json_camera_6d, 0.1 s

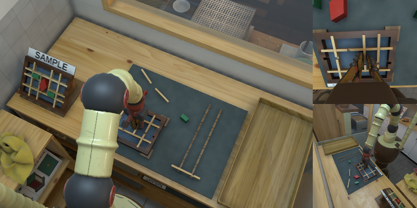R -82 92 1425, 1 45 89, 90 39 -21, 15. Camera 1352, -2 -45 -89
{"arm": {"position": [-0.082, 0.092, 1.425], "rotation": [0.445, -0.800, 0.403, 0.895, 0.394, -0.208], "gripper": 0.015}}

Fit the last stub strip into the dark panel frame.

{"arm": {"position": [-0.082, 0.091, 1.425], "rotation": [0.445, -0.800, 0.402, 0.896, 0.394, -0.207], "gripper": 0.018}}
